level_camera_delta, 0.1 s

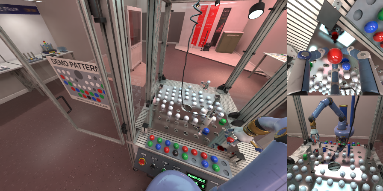R 594 652 316, -4 99 15, -97 -8 25, 38, tips 0 -27 146, 23 13 146, -23 13 145. Base. Head 20 39. Camera 778, 0 63 78, 100 0 0

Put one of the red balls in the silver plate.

R517500548506506502485t500507498i492495497m509495497 B500500500 E499500
